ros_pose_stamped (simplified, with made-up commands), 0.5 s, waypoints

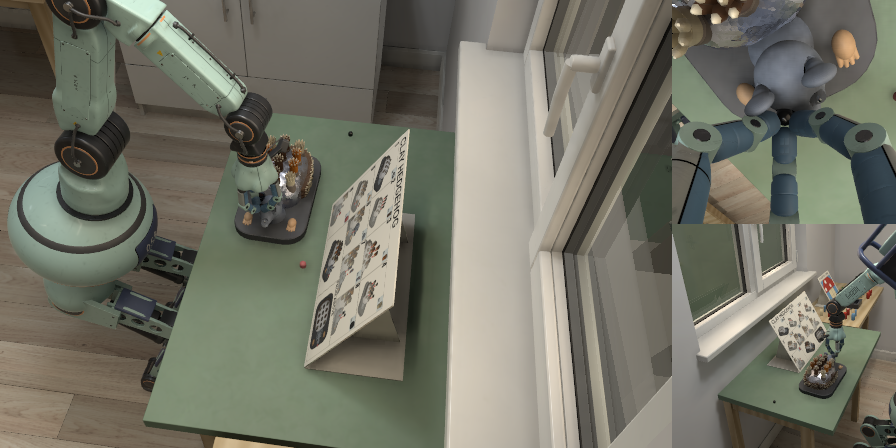R 325 -40 93, 0 0 -100, 48 -87 0, 3, tips 0 -12 146, 11 7 146, -4 2 145. Base. Camera 587 -961 1210, -6 62 -78, 99 13 2
pose: {position: {x: 0.3251, y: -0.0402, z: 0.0928}, orientation: {x: -0.968, y: -0.250, z: -0.002, w: 0.002}}
gripper: {position: 0.0032}
thumb: {thumb_x: 0.0000, thumb_y: -0.0118, thumb_z: 0.1462}
index: {index_x: 0.0108, index_y: 0.0067, index_z: 0.1464}
middle: {middle_x: -0.0036, middle_y: 0.0025, middle_z: 0.1446}
base: {forward: 0.0000, left: 0.0000, turn_left: 0.000}

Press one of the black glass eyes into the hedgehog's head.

pose: {position: {x: 0.3253, y: -0.0406, z: 0.0897}, orientation: {x: -0.968, y: -0.250, z: -0.002, w: 0.002}}
gripper: {position: 0.0000}
thumb: {thumb_x: 0.0000, thumb_y: -0.0085, thumb_z: 0.1453}
index: {index_x: 0.0073, index_y: 0.0016, index_z: 0.1440}
middle: {middle_x: -0.0017, middle_y: 0.0010, middle_z: 0.1436}
base: {forward: 0.0001, left: -0.0002, turn_left: 0.000}
